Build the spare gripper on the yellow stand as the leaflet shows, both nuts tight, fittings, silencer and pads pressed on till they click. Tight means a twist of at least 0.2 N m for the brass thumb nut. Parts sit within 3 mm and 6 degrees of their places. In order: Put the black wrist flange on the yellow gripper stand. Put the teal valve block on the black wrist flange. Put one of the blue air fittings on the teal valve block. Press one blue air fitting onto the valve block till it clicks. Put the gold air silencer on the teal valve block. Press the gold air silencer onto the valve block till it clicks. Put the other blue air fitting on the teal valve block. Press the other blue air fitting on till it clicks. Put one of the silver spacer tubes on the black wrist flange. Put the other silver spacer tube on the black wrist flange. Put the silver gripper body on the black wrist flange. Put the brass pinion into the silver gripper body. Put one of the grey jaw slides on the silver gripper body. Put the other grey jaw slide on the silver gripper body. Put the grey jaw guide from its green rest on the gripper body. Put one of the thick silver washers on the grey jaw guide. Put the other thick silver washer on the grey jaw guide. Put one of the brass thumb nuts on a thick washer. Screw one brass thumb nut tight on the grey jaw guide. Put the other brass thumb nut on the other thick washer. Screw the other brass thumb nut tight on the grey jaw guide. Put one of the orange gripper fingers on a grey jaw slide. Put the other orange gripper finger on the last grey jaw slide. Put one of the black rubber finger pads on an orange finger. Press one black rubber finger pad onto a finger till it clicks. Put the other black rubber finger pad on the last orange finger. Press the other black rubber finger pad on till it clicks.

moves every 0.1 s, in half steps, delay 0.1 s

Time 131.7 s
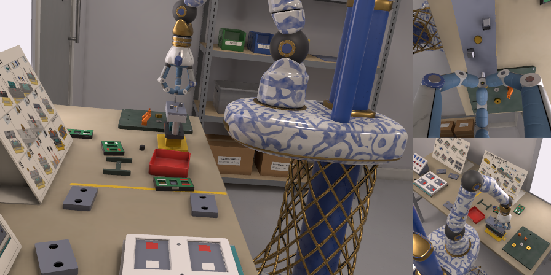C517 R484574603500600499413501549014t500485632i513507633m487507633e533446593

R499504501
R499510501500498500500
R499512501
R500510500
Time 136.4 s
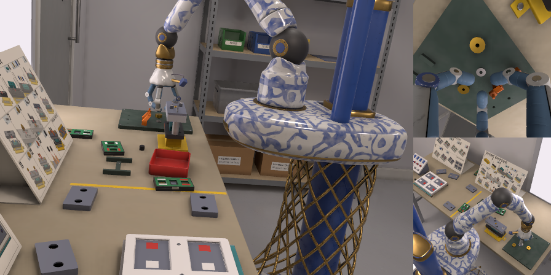C517 R470599637501600499408500460028t500478633i519511633m481511633e512468621

hold
hold
hold
R500514500
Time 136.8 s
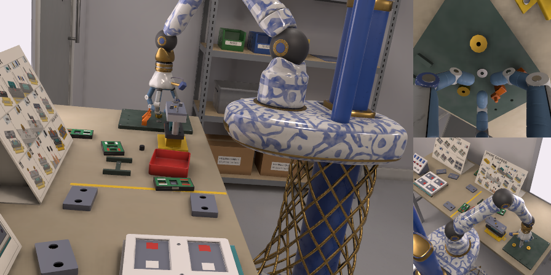C517 R470599637501600499408500460028t500478633i519511633m481511633e511469621

R500526500
R500530500
R500530500t500503500i498498500m502499500
R500522500t500505500i496497500m504498500
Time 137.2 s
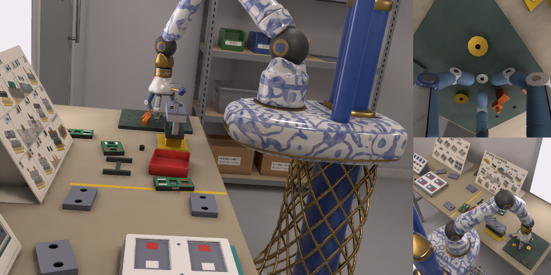C517 R470606637501600499408500460026t500480633i518511633m482511633e508473623

R500512500t500505500
Rt500504500i495498500m504497500
Rt500504500i495498500m504497500
Rt500504500i495498500m504497500
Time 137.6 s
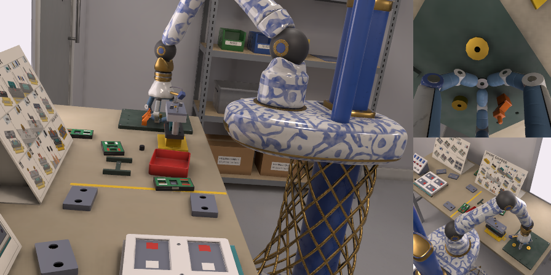C517 R470607637501600499408500460016t500485633i514508633m486508633e507474623

Rt500504500i496497500m505498500
R500498500t500500499i498499499m502499499
R500484500t500502497i496497496m505498496
R500466500t500503497i495497496
